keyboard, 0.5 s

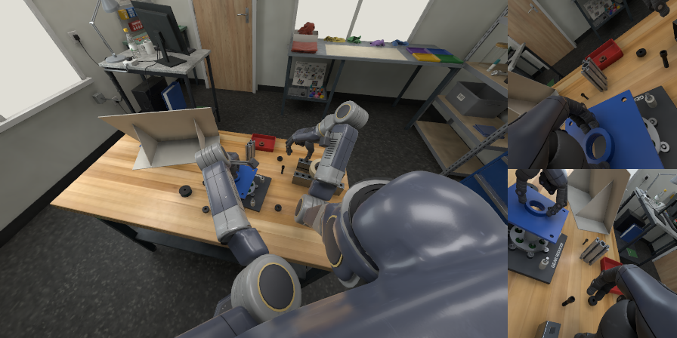R 175 490 487, 0 100 0, -83 0 57, 54, tips 15 12 125, 23 81 125, 6 82 126, -10 40 66, -22 39 60. L -78 527 416, 0 100 0, -10 0 -100, 45, tips 15 -15 124, 24 -74 125, 6 -75 125, -10 -43 56, -22 -42 51. Base. Head -30 50. Camera 1438, 0 76 65, 100 0 0

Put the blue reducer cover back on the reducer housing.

R> d10 r2 w3 q2 L> d34 f18 w1 e1 x15
